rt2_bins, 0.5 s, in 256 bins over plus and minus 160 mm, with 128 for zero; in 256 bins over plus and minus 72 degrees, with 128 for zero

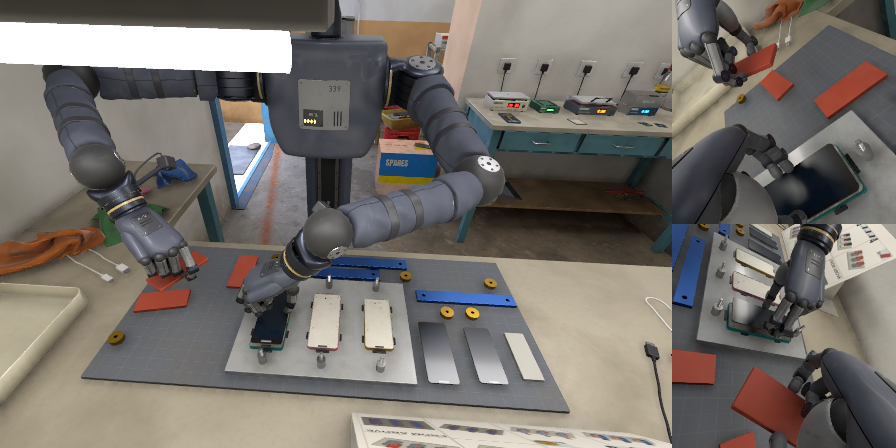R 493 -247 100, 0 0 -100, 52 85 0, 26, tips 16 19 107, 16 75 107, 7 45 63, -10 43 56, -22 42 51. L 525 -67 55, -1 0 -100, 1 100 0, 40, tips 15 -20 124, 23 -73 125, 6 -75 126, -10 -43 56, -22 -42 51. Base. Camera 899 58 533, -80 -2 -60, -4 100 2

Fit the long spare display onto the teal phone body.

0 128 128 128 128 128 128 226 128 128 128 128 128 128 128 128 128 128 128 128 128 128 128 128 126 125 129 127 129 189 128 128 128 128 128 128 128 128 128 128 128 128 128 128 128 128 128 128
